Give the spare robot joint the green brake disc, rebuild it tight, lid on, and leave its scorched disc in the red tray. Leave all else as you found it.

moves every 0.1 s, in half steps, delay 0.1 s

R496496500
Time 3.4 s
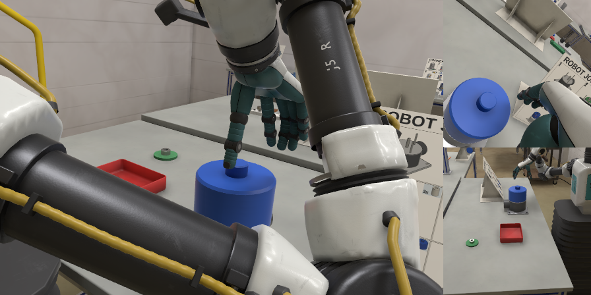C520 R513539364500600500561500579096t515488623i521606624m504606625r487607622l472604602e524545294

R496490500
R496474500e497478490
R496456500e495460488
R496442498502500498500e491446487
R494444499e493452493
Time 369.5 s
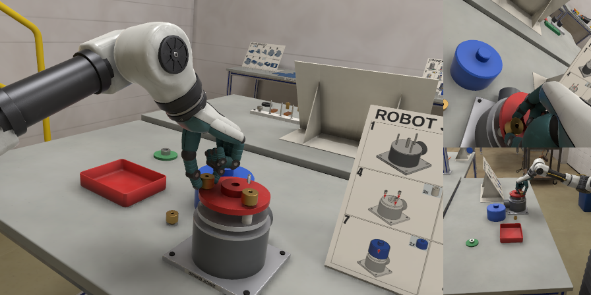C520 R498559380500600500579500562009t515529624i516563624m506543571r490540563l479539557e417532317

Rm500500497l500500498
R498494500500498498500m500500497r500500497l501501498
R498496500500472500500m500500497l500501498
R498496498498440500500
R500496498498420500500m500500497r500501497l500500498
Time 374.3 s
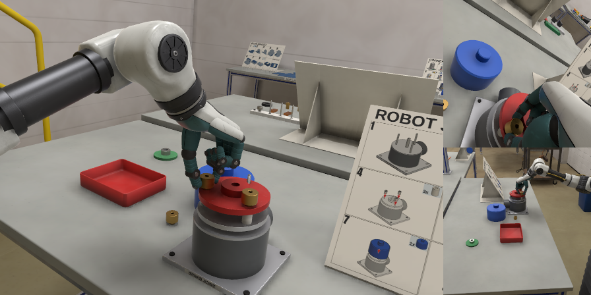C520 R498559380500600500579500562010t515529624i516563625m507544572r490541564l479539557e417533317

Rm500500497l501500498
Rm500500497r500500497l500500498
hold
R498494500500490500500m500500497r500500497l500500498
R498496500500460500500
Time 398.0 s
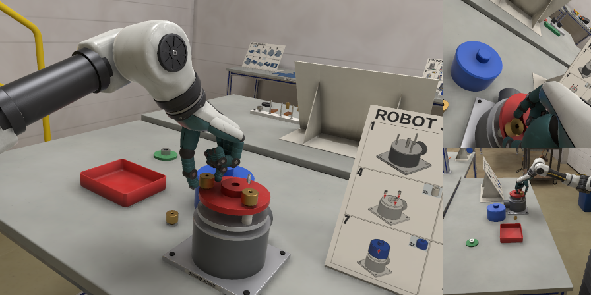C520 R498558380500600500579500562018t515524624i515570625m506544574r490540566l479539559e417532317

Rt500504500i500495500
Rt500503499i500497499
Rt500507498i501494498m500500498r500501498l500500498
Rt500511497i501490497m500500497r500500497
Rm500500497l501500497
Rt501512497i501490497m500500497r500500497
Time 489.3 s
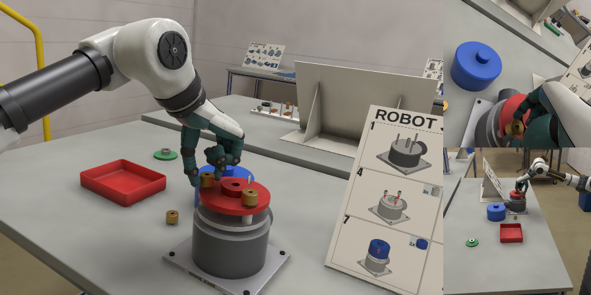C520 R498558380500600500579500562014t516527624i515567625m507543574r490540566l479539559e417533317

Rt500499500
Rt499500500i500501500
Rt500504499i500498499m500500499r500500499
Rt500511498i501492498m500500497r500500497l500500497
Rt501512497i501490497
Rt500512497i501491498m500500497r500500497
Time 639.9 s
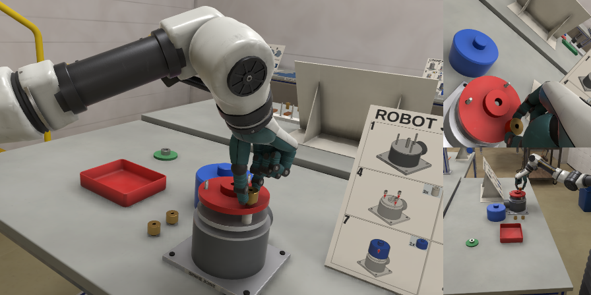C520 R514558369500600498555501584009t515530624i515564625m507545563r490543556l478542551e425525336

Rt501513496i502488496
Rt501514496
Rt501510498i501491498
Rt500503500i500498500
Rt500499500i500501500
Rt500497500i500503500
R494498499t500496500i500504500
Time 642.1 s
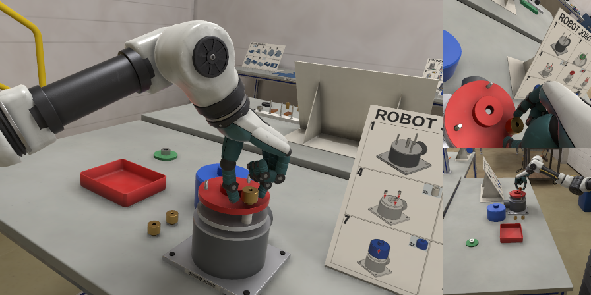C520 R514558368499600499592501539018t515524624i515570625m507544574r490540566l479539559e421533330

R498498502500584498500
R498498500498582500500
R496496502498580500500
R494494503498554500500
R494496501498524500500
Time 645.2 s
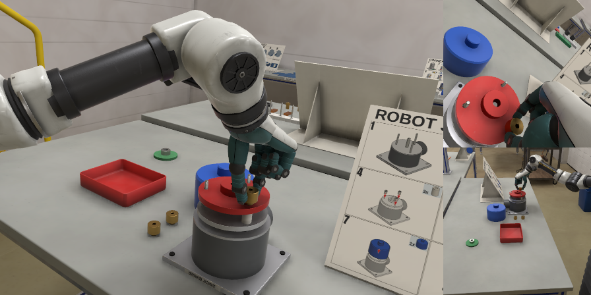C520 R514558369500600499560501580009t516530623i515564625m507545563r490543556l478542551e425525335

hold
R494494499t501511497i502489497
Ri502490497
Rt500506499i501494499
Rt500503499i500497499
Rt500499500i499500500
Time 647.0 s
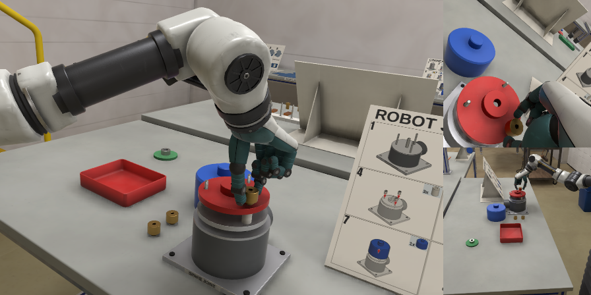C520 R514558369499600498565502576017t515525624i515570625m506543573r490540563l479538557e424527334

R496496500500582498500t500499501r500500502
R496496502502582498500r500500502l500501501
R496496502500584498500
R496498500500584500500r500500501l500501501
R496498502500584500500
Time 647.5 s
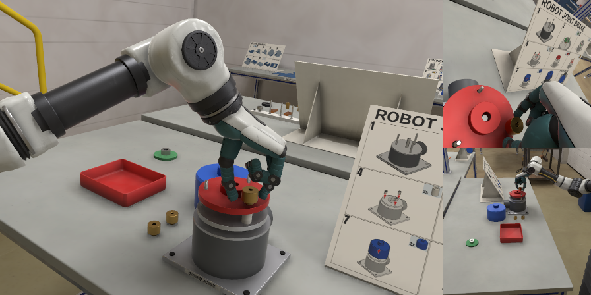C520 R514558368500600499599500517019t515523625i515570625m507543574r490540565l479539558e420536333

R496498500500584500500
R496496500498566500500
R496496500498536500500
hold
hold
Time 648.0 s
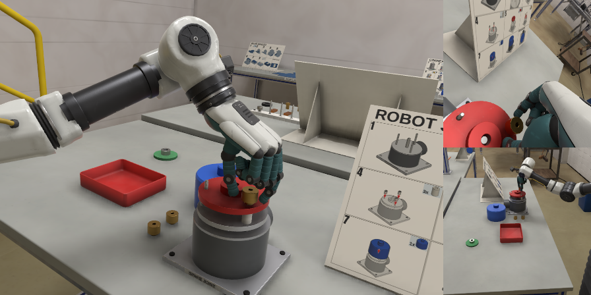C520 R515558369500600499591500460019t515523625i515570625m507543574r490540566l479539559e420537351

hold
Rt500506500i500496500
hold
Rt500506500i500496500
Rt500501500i500499500
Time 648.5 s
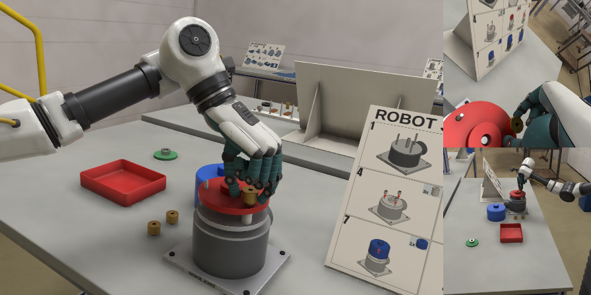C520 R515558368499600499591500459014t515527625i515568625m507543574r490540566l479539559e420537352

Rt500504499i500495499r500500499
Rt500509497i501490497m500500497r500500497l500500498
Rt501513496i502486496
Rm500500497r500500497l501500497
Rt501512497i502487497m500500497r500500497
Rm500500497l501501498
R496494500500496500500m500500497r500500497l500500498
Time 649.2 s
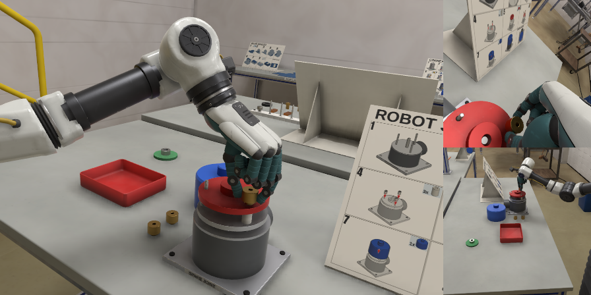C520 R515558368499600499591500459009t515531624i515566625m507543569r490540562l479539556e420537352

R496494498500468500500m500500497l500500498
R496496498500438500500i502486496m500500497r500501497l500500498
R496496496500420500500t501507498i501491498m500500497r500501497l500501498
R496494496502418502500t500509497i502490497l500501498
R496494498502416502500t499510497i502489497m500501498r499501498
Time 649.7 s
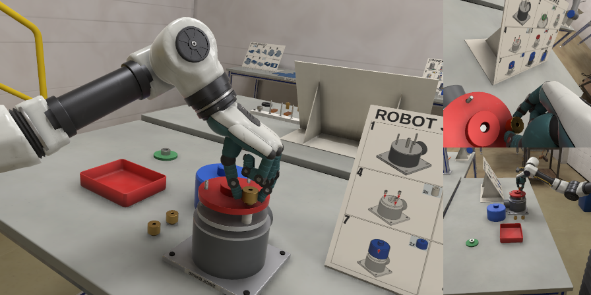C520 R514558368499600498600501499008t517531624i515566625m507543565r490541558l479540553e420538341

R498494498502416500500t499511496i502487496l500501499
R496494500502416500500m500501499r499501499
R496494500502418500500t499512496i502486496m500501499r500502499l500501499
R498494500502418502500t499512497
R498494498500424500500
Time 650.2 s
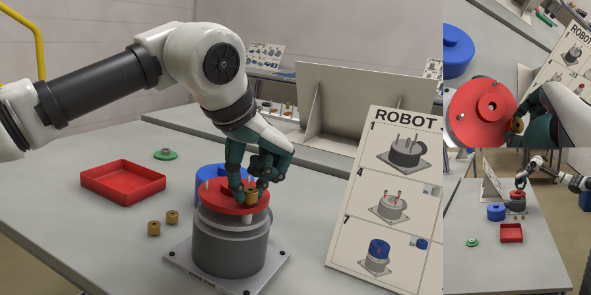C520 R514558368499600498576502565008t516532624i515565625m507545563r490543556l478541551e422530330

R494494501500448500500
R494494501500476498500
R494494501500494500500
hold
hold
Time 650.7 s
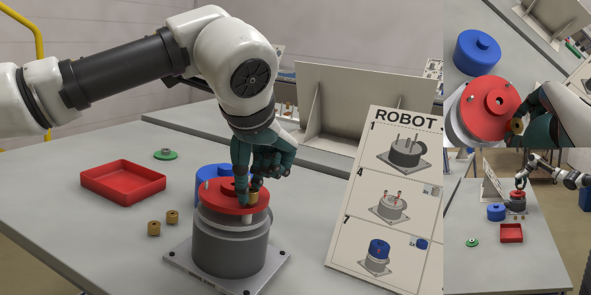C520 R514558368499600498553502585009t516531624i515564625m507545562r490543556l478542551e425523338

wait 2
Rt500512496i502490497
Rt500505499i501496499
Rt500499500i500501500
Rt500497500i500503500
Rt500496500i500504500
hold
Ri500501500
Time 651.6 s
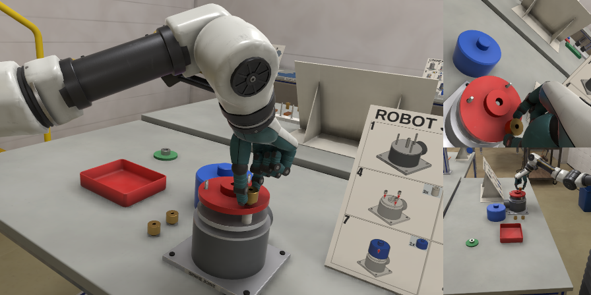C520 R514558369499600498553502585015t516527624i515568625m507545562r490543556l478542551e426523338

Rt500497500i500501500m500499505r500498504l500499504
Rm500498507l500499503
Rt499498500m500499508r500498507l501498506
R496496498500502500500m499500506r500500504l500500503
R496496496500522498500m499500505r500500504l500500503
R496496498500548498500i500501500m500500502r500500502l500500502
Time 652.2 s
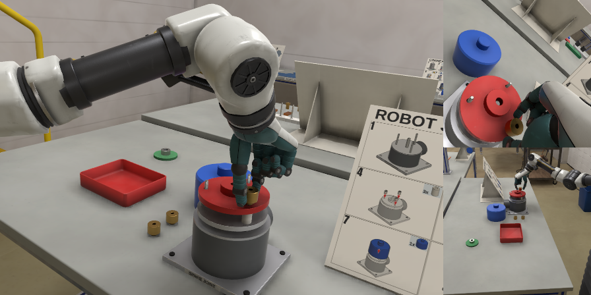C520 R514558369499600498554502584018t515524624i515569625m507543571r490541562l479540556e426523338

R494496499500568498500m500500502r500500502
R494496501502578500500r500500502
R494496501502582498500l500500501
R496496502500584498500r500499501
R496496502500584498500
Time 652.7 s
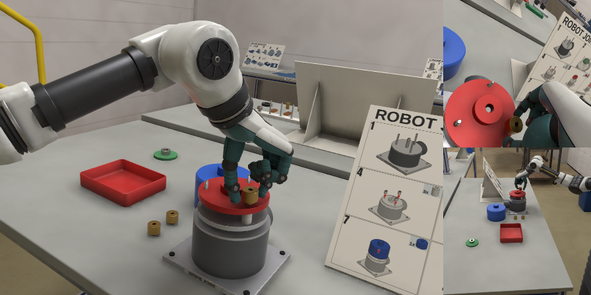C520 R514558368499600499590501544018t515524624i516571625m506543574r490541565l478540558e421532329

R496496502500584500500l501499501
R496496500500584500500
R496496502500584500500
R496496502500566500500
R496496502498534500500
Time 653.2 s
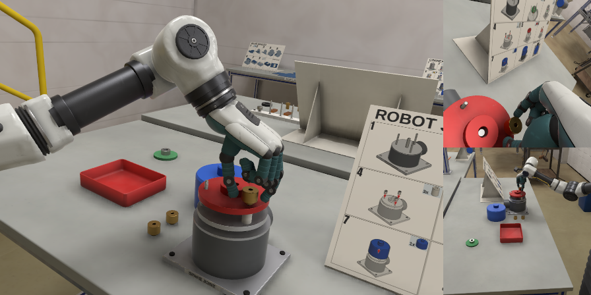C520 R515558368500600500596500474018t515524624i516571625m506543574r490540566l479539560e420538346

hold
hold
R496496500500500500500
hold
Rt500505500i499497500
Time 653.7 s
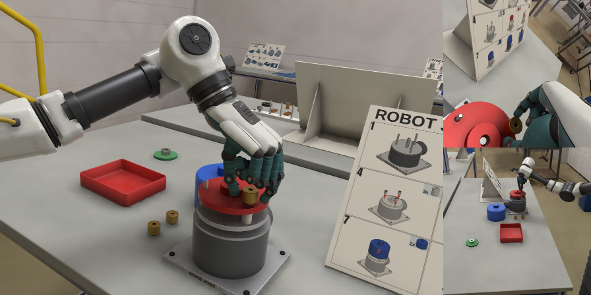C520 R515558368499600499591500459018t515524624i516571625m506543574r490540566l479539560e420537352

hold
R496494498t500505500i500497500
Rt500504500i500496500
Rt500502500
Ri500496500
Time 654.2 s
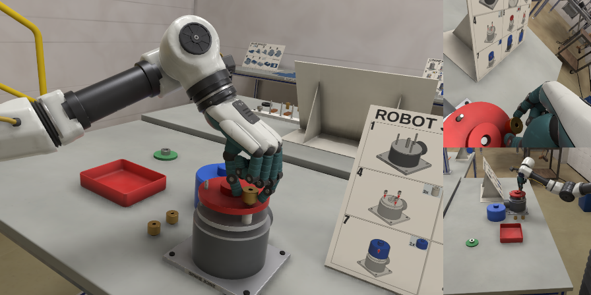C520 R515558368499600499591500459011t515529624i515568625m506543574r490540566l479539560e420537352

Rt500502499i500498499
Rt500507498i501493498m500500498r500500498l500501498
Rt501513496i502488496m500500497r500500497l500500497
Rt501513496i502487497m500500497
Rm500500497r500500497l501500497
Rm500500497r500500497
Rm500500497l501501498
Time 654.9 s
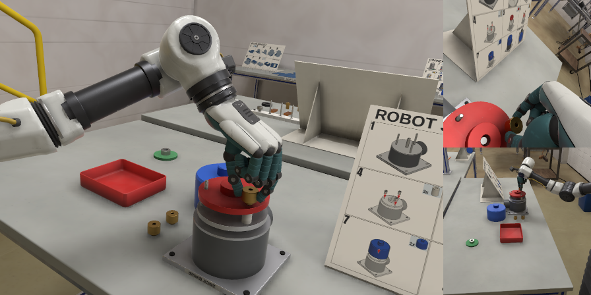C520 R515558368499600499591500459008t515532624i516565625m506543571r490540563l479539556e420537352

Rm500500497r500500497l500500498
R496496500500496500500
R496496500500468500500m500500497r500501497l500500498
R496496498500438500500
R496496498500420500500m500500497l500501498
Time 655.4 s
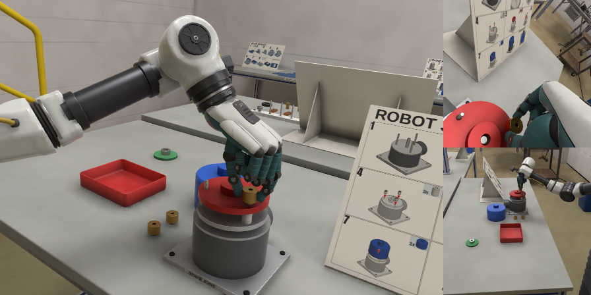C520 R515558368499600499594500466008t515532624i515565625m506543566r490540559l479539553e420538349

R496496500500418502500
R496498500502418502500m500501498r499501499l500501499
R496498500502418502500
R496498498502416502500
R496498500502418502500m500501500r500501499l500501499
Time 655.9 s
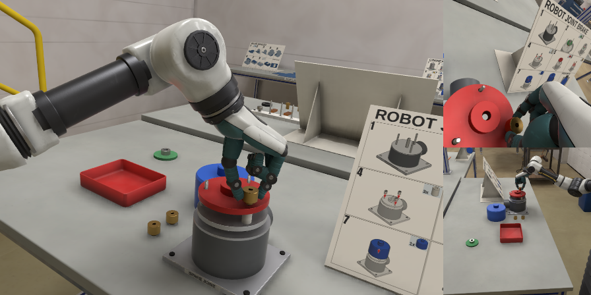C520 R514558368499600498594501534008t515532624i515565625m506544563r490542557l479541551e420534331

R498498500502422502500
R498498500500426500500
R496498500500446500500
R494498503500472500500
hold
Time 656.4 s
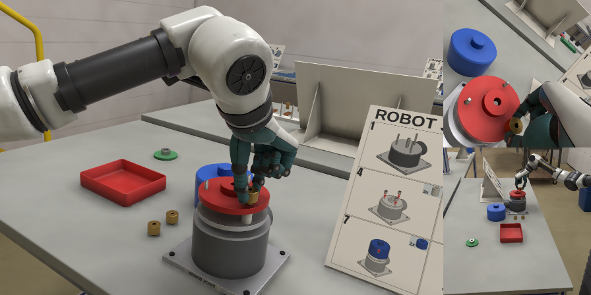C520 R514558368499600499556501583009t516531624i515564625m506545563r490542556l478542550e425524337

hold
Rt501512497i502490497r500501500
Rt500505499i500496499
Rt500499500i500501500r500499500
Rt500498500i500503500r500499500
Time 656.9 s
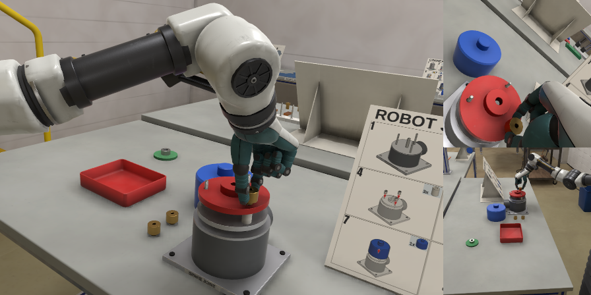C520 R514558368499600499553501585009t516531624i516564625m506545563r490543556l478542550e426523338

Rt500496500i500504500
hold
hold
Rt500498500m500499504r500499502l500500502
Rt500498500i500501500m500498507r500499506l500499503
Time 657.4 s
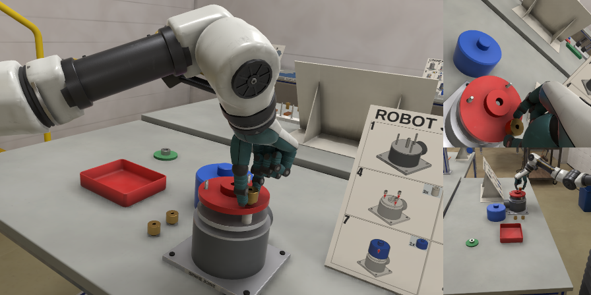C520 R514558369499600499553502585016t515526624i515568625m506545563r490542556l478542550e426523339

Rt500498500m500498507r500499506l501498506
R494494499500502498500m500500506l500499503
R496494496500522498500m500500505r500500502l501498503
R496496496500550500500m500500502r500500502l501499503
R494496499500570500500m500500502r500500502l501499503
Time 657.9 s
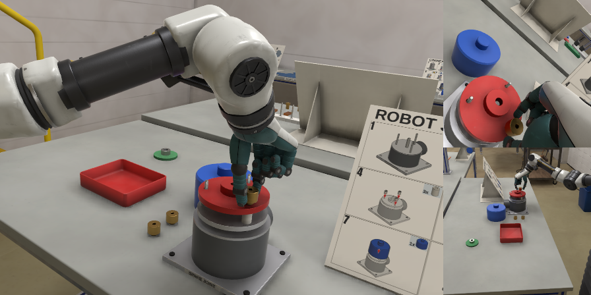C520 R514558369500600498557502582017t515524624i515570625m506543572r490541562l478540556e425524336

R494496503500578498500r500500502
R494494503500582498500r500500502l500500502
R496496502502582498500
R496498502502582498500
R498498500500584500500
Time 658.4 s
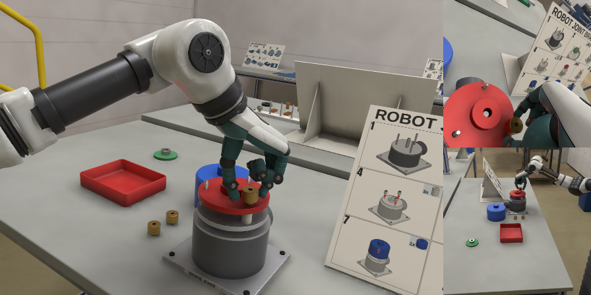C520 R514558368499600499595501530017t515524624i515570625m506543574r490541566l479539559e420534331

R496498500500584500500
R496496500498584500500
R494496501498566500500
R494496503498536500500
hold
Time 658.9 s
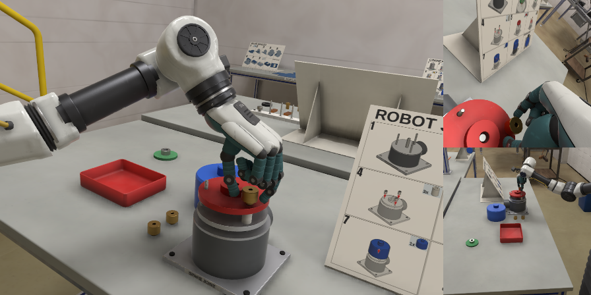C520 R515558368500600500593500463017t515524624i515570625m506543574r490541566l479539560e420538350

hold
hold
Rt500504500i500496500
hold
hold
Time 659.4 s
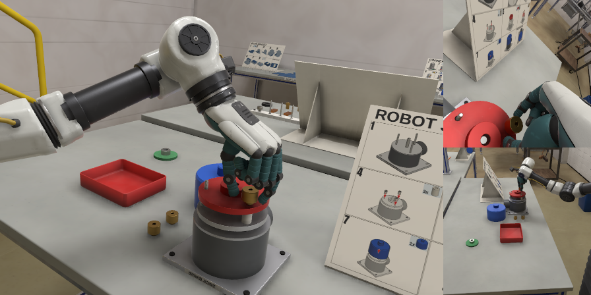C520 R514558368499600499591500459017t515525624i515569625m506543574r490541566l479539560e420537352

Rt500503500i500501500
Rt500501500i500497500
Rt500505499i501493499m500500498r500500498l500501498
Rt501511497i502487497m500500497r500500497l501500497
Rt501512497i502486496m500500497l501500497
Rt501511497i502485496m500500497r500500497l501500497
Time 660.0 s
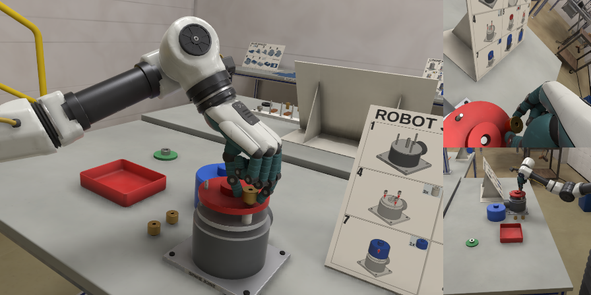C520 R515558368499600499591500459008t516531624i516566625m507543572r490541564l479539558e420537352

Rt500509498i501488497m500500497r500500497
Rt500504499i500493498m500500497l500500498
Rt500506499i501491498m500500497r500500497l500500498
R496496500500494500500t500505499i501493498m500500497l500500498
R496496498500468500500t500504499m500500497r500501497l500501498
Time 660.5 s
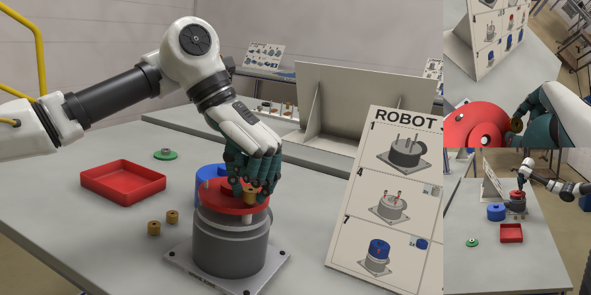C520 R515558368499600499591500459008t515531624i515566625m507543567r490541560l479539554e420537352

R496496498502438500500t500505499i501491498m500501498
R496496498502422500500t501504499i501493498l500501499
R496496498500418502500t500506498i501491498m500501499r499501499l500501499
R496496500500416502500t501507498i502490498m500501499
R496496500502416502500t500508498i502488497r500501499l500501499
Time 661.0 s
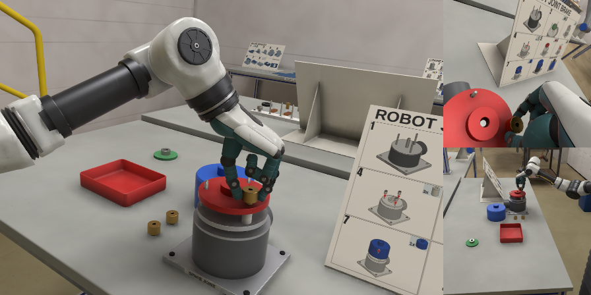C520 R514558368499600498599501513009t516531624i515566625m507544564r490542557l479541552e420537337

R494496501502416500500t500510497i502487496m500500499r500501499
R494496503502416500500t501511497i502486496
R496496502502420500500
R498496500502426502500
R496496500500446502500
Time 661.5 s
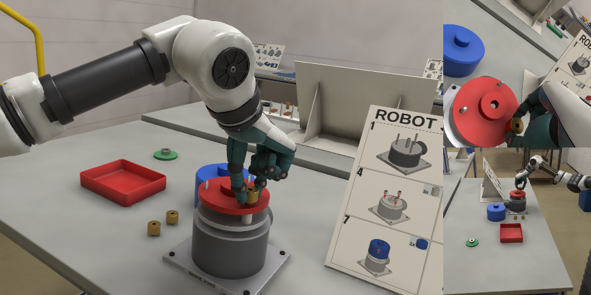C520 R514558369500600498567501574009t514531624i515564625m507545563r490543556l478542551e423529331

R494496503500474500500
hold
Rt503514496i502489497
hold
Rt503508498i501494499m500501499r500501499
R494494501t502506499i500496499m499500500
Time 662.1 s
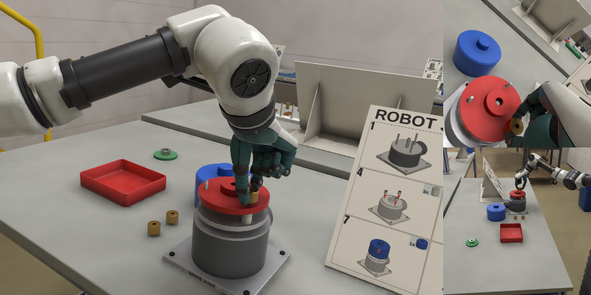C520 R514558369500600499553501585009t514530624i516564625m507545563r490543556l478542551e426523338

Rt502507498i500495498m500500501r499500500
R496492500t502509498i501493498m500500501
R496490500t502511497i501491498
R496488500t502512496i501490497
R494490501t502514496i502489497
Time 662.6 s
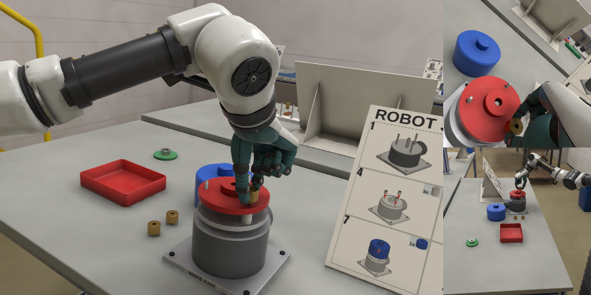C520 R514557369499600499553502585010t515530624i515564625m507545563r489543556l478542551e426523338

Rm500500499r500501499
hold
hold
R494488499
R494484499
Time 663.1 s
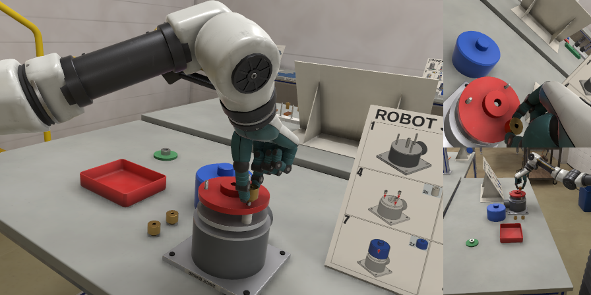C520 R514557369499600498553502585009t515530624i516564625m507545562r489543556l478542551e426523338

R492482499
R492482499t502509498i501493498
R494482497t501505499i500497499m500500501
R496482496r500499501l500500501
R496482498m500500502
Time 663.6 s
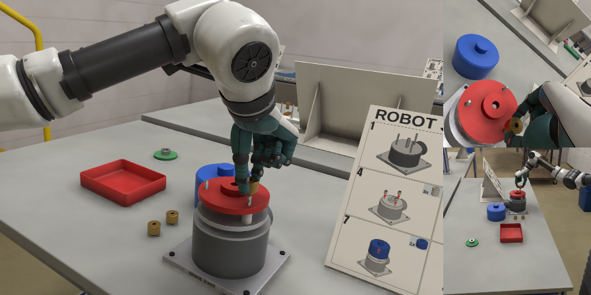C520 R514554369500600499553501585010t516531624i516565625m507545562r489543556l478542551e426522338

R494480501i501494499
R494482501t501507498i501493498
R494482499t501508498i501491498m500500499
Rt501510497i501490497r500501499l501500499
Rt501511497i501489497
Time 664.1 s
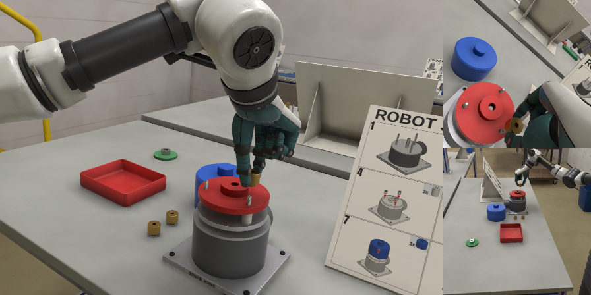C520 R514551369500600499553501585009t516531624i515565625m507545564r490542557l478542552e427520339

Rt501513496i502488496
hold
Rt501514496i502487496
hold
hold
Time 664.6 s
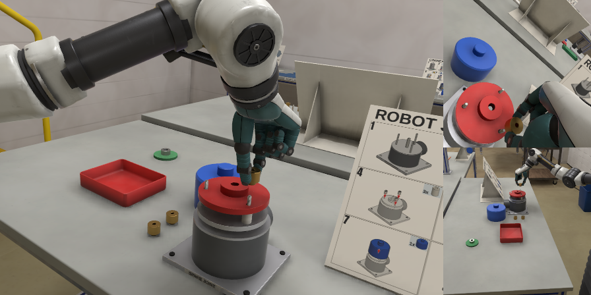C520 R514550368500600499553502585009t515531624i515564625m507545563r490543556l478542551e427520339

R492494499
hold
hold
R494496499
hold
hold
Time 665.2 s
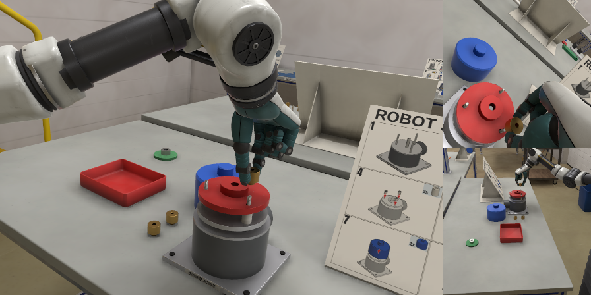C520 R513550368500600498553502585009t515531624i515564625m507545563r490543556l478542551e426520338

R479494512500506500500
R463492528500514500500
R446494544500520500500
R439494551502522500500
R431500555502524500500
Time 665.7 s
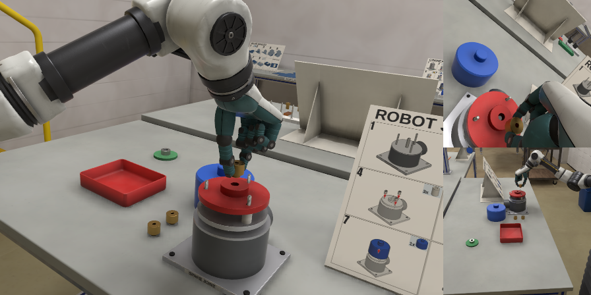C520 R507550374499600498562502579009t515531624i515564625m507545563r490543556l478542551e424526331

R431502553502524500500
R433506551502520500500
R432508545502516500500
R430512545502514502500
R426518544500514502500
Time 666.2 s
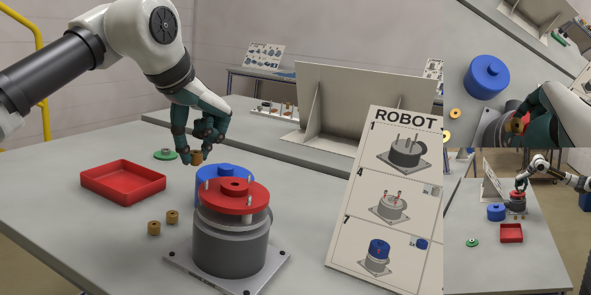C520 R490552387500600499574500567009t515531624i515564625m507545563r490543556l478542551e418533320

R428524544500512502500
R434530539500510500500
R441540534
R445552530
R450560525
